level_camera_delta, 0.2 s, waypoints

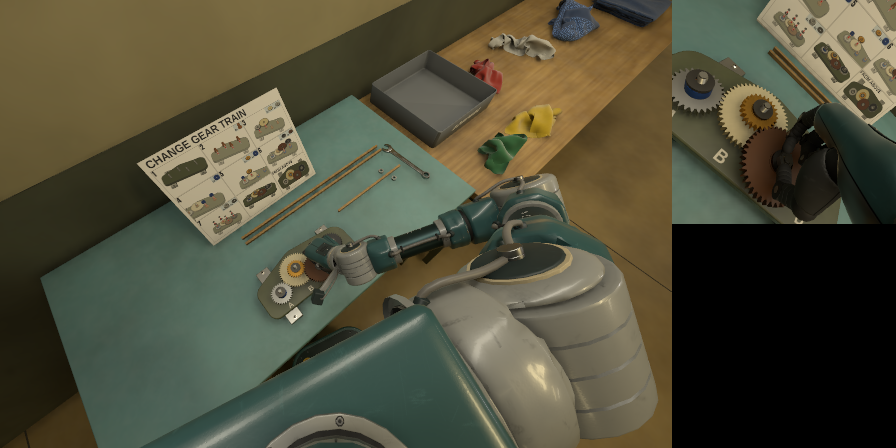R -48 705 221, 0 100 0, -76 0 65, 4, tips 15 33 107, 19 60 108, 7 44 64, -9 41 57, -21 41 52. Base. Camera 1614, 0 90 45, 100 0 0

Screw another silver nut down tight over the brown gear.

R500500500500520499496t508528478i505473479m500501499r499501499l500500500 B500500500
